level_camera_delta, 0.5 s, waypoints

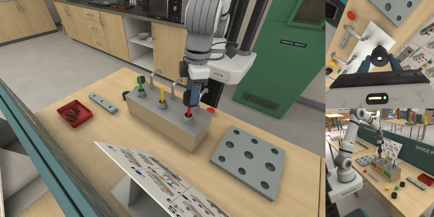R 89 305 376, 1 100 0, 6 0 -100, 53. Base. Camera 556, -1 70 72, 100 2 0

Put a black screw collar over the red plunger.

R500515501501501500491 B500500500
